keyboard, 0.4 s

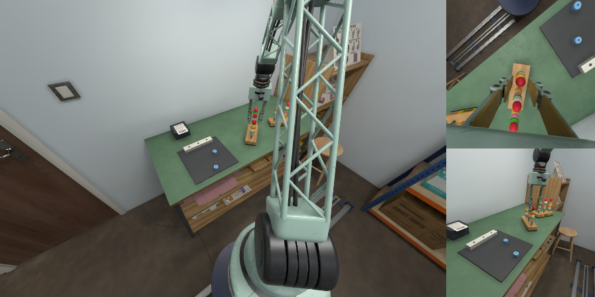R 210 588 827, 0 100 0, -98 0 22, 46. Camera 785, 0 72 69, 100 0 0

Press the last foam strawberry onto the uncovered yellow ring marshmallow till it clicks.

> a1 r10
